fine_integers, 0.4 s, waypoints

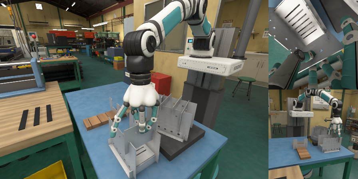R 757 181 162, 2 10 -99, 6 99 10, 0, tips 0 -6 146, 90 -29 145, 6 6 148, -6 6 148, -89 -29 145. Base. Camera 979 422 427, -57 -73 -38, -79 62 0
75702,18074,16161,918,31223,1548,0,0,-617,14587,8951,-2916,14514,567,631,14769,-566,611,14760,-8911,-2900,14501,0,0,0

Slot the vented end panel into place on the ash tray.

75598,18074,12599,917,31212,1545,325,0,856,13651,9005,-2974,14488,-712,-701,13645,630,-883,13558,-9001,-2900,14504,0,-1,-2
